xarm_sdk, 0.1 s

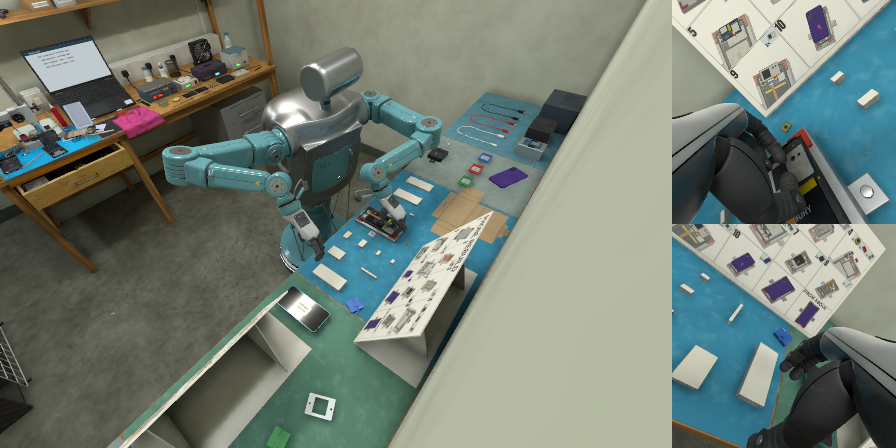R 473 -325 96, 0 0 -100, 100 0 0, 75, tips 15 2 124, 21 91 125, 4 92 125. L 537 -22 20, -1 0 -100, -97 -25 1, 5, tips 17 -32 107, 18 -61 107, 6 -44 74. Base. Camera 999 -622 846, -54 41 -73, 63 78 -2
right.set_servo_cartesian([472.9, -325.3, 96.4, 179.9, 0.1, 90.2])
right.set_gripper_position(660)
right.move_thumb(14.8, 2.0, 124.2)
right.move_index(21.2, 91.4, 125.4)
right.move_middle(4.1, 91.6, 125.1)
left.set_servo_cartesian([537.1, -22.4, 19.7, 179.2, 0.0, -75.5])
left.set_gripper_position(44)
left.move_thumb(17.3, -32.3, 106.6)
left.move_index(18.5, -61.0, 107.1)
left.move_middle(6.4, -43.6, 73.9)
base.move(0.0, 0.0, 0.0)

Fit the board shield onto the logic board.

right.set_servo_cartesian([473.2, -325.2, 96.3, 180.0, 0.1, 90.2])
right.set_gripper_position(659)
right.move_index(21.2, 91.6, 125.3)
right.move_middle(4.2, 91.1, 125.1)
left.set_servo_cartesian([537.1, -21.4, 17.7, 178.7, 0.2, -73.5])
left.set_gripper_position(51)
left.move_thumb(17.6, -32.2, 106.8)
left.move_index(17.4, -62.2, 108.2)
left.move_middle(5.6, -43.5, 74.0)
base.move(0.1, 0.0, 0.0)
